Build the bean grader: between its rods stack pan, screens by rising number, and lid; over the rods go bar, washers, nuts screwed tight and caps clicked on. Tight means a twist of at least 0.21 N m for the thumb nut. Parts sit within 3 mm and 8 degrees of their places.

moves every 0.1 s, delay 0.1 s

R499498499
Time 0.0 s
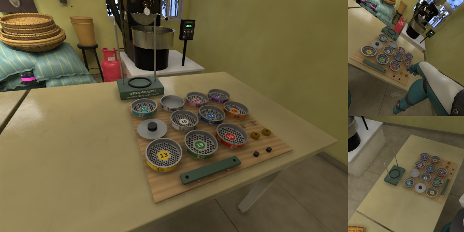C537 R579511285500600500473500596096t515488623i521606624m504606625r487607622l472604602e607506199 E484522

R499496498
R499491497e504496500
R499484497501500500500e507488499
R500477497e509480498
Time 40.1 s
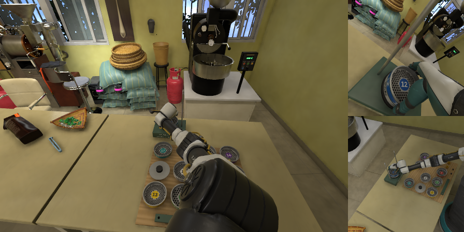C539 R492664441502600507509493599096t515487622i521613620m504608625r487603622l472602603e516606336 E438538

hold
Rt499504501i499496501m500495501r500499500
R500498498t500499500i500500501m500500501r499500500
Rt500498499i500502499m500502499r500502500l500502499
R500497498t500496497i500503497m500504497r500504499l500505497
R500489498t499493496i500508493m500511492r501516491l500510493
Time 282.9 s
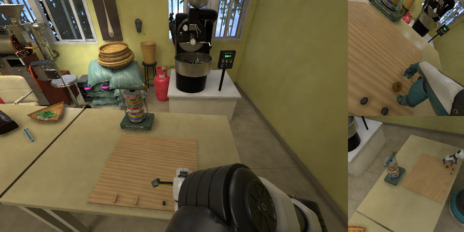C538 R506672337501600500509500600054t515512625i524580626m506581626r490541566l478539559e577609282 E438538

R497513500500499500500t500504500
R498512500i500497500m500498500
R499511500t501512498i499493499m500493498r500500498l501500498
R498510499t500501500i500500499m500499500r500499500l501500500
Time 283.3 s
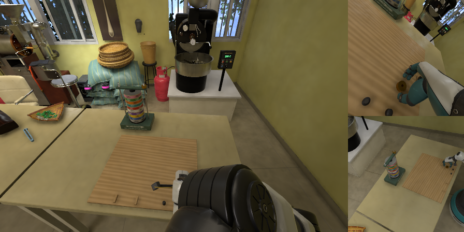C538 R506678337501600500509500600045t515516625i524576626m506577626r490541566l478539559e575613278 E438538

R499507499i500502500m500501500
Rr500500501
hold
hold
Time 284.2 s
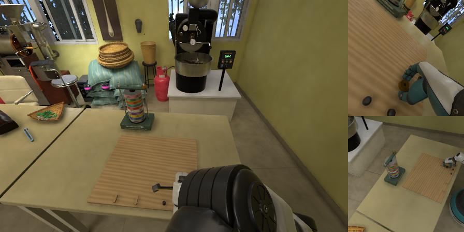C538 R506681337500600500509500600036t515521625i524572625m506572625r490540566l479539559e574614276 E438538

Rt500505500i500495500m500495500
Rt500506500i500495500m500495500
Rt500506500i500495500m500495500
Rt500503499i500499500m500499500
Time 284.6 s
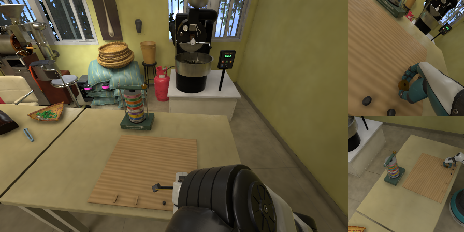C538 R506680337500600499509501600027t515525625i524566626m506566625r490540566l479539559e574614277 E438538

Rt500509498i500498499m500497499r500500499
Rt501516495i499495498m500495497r500500497l500500497
Rt501520494i499492497m500492496
R498498500r500500497
R498490500t501516496i499492498r500500497l501500498
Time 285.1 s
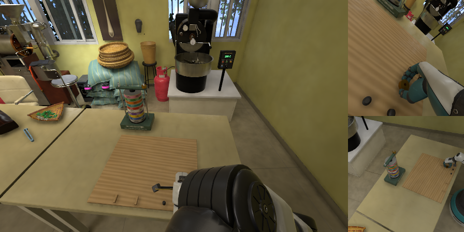C538 R506681337501600499509501600024t515527624i524565625m507566625r490540564l479540557e574614276 E438538

R498480499t501512497i499494499m499493498l501501498
R499474499r500500497l501501498
R499475499t501514497r500500497l500500498
R498483499t501515496i499493498m500492497l500500498
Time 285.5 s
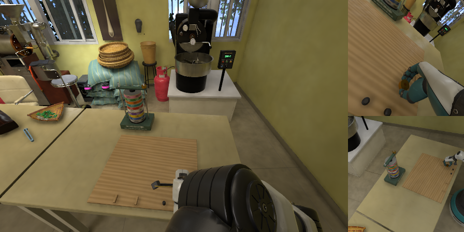C538 R506673337501600500509500600024t515527624i524565625m506566625r490540560l479540555e576611280 E438538

R498492499t501517496i498492498m500491497r500501497l500500498
Rt502518495i498491497l500501498
hold
Rr500501499l500501499
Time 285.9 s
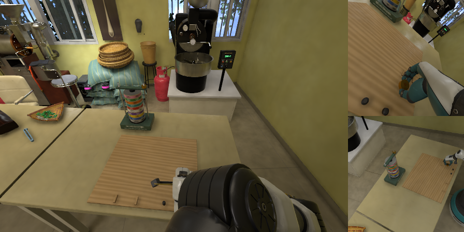C538 R506671337501600500509500600023t515527625i523565625m506566625r490541557l479541552e578609283 E438538

hold
R498499500
R497499501t501518495r499501499
R497499501
R497499501
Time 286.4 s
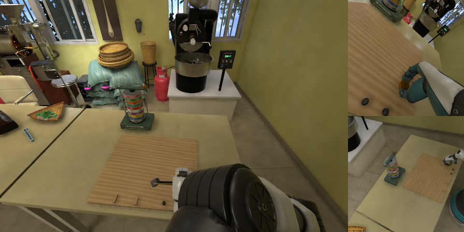C538 R506671337501600500509500600023t515527625i523565625m506566625r490542557l478541551e578609283 E438538

hold
hold
hold
B502500500
B508502500
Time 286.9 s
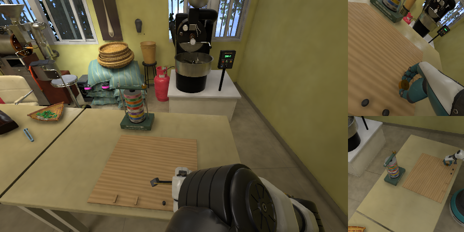C538 R505671338501600500509500600023t515527625i523565625m506566625r490542556l478542551e577609283 E438538

B516503500
B523505500
B531507500
B537508501
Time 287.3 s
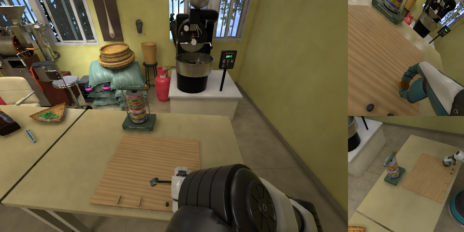C538 R504671338500600500508500600023t515527625i523565625m506566625r490542556l478542551e575610283 E438538

B543509501
B547510500
B550510500
B551510501
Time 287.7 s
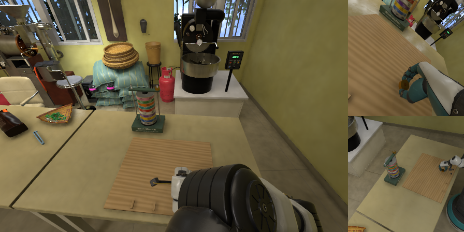C538 R505671338500600500509500600023t515527625i523565625m506566625r490542556l478542551e573610284 E438538

B553511501
B553511500
B552511500
B548510501
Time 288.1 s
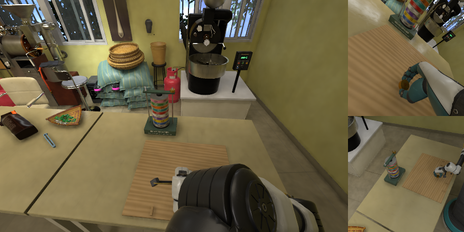C538 R505671338501600500509500600023t515527625i523565625m506566625r490542556l478542551e577610283 E438538

Ri499492498m500490496r500501499 B544509501
B540508500
B534507500
B527506500
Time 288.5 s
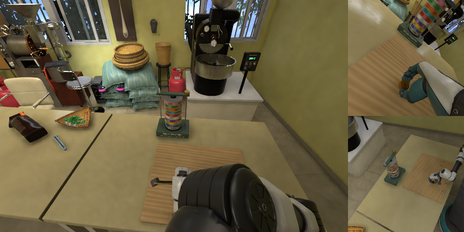C538 R506671338501600500509500600023t515527625i524565625m506566625r490543556l478542551e578609283 E438538

B520504500
B512502500
hold
hold
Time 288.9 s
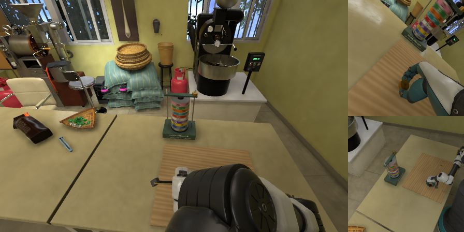C538 R506671338501600500509500600023t515527625i524565625m507566625r490543556l478542551e579609283 E438538

R501498498
hold
hold
hold
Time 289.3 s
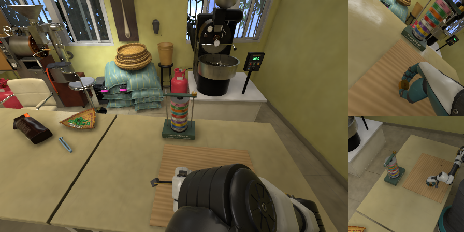C538 R505671338500600500509500600023t515527625i524565625m507566625r490543556l478542551e577609283 E438538

hold
hold
hold
R494496508
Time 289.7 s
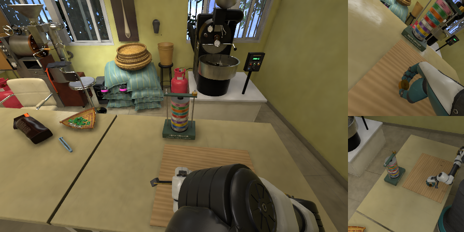C538 R506671338501600500509500600023t515527625i524565625m507566625r490543556l478542551e577609283 E438538

R488492519500499500500
R480488533500498500500
R475485542500497500500
R471482547500497500500
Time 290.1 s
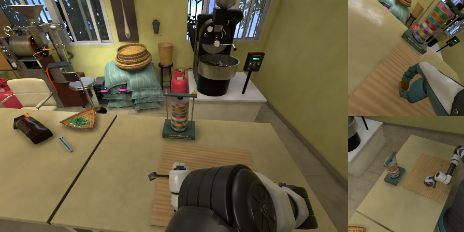C538 R502669345500600500507500600023t515527625i524565625m507566625r490543556l478542551e576608295 E438538

R470481547500497499500
R469480547501497499500
R469478546501496500500
R468476544
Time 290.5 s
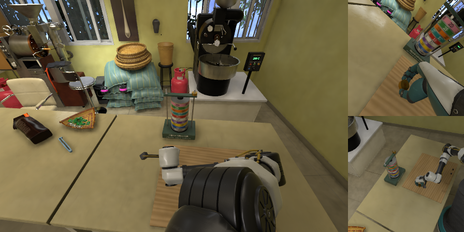C538 R491662363501600499503500600023t515527625i524565625m507566625r490543556l478542551e567602316 E438538

R467475542500497500500
R466472540500497500500
R468468539501497500500
R473463538501497500500
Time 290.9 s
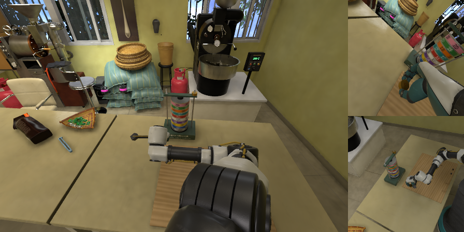C538 R478652381501600499498501600023t515527625i524565625m507566625r490543556l478542551e554605325 E438538

R479459537501497500500
R486454537
R491452535501498500500
R495451534500497500500
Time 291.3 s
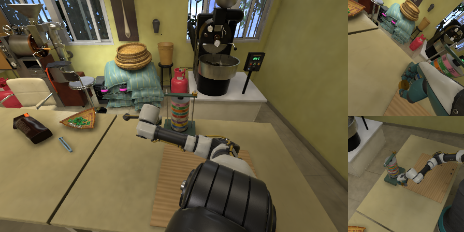C538 R470639394501600499495501600023t515527625i524565625m507566625r490543556l478542551e541605333 E438538

R499450532500497500500
R502448532501497500500
R504448531
R506448531501498501500
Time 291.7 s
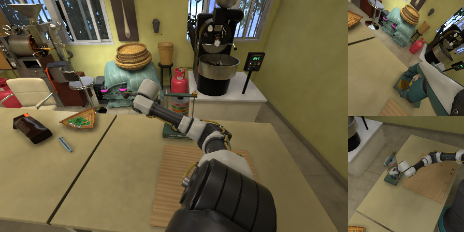C538 R469620408501600499491501600023t515527625i524565625m507566625r490543556l478542551e534596341 E438538

R508449532501497500500
R512452534501497500500
R516457535500497500500
R526466536
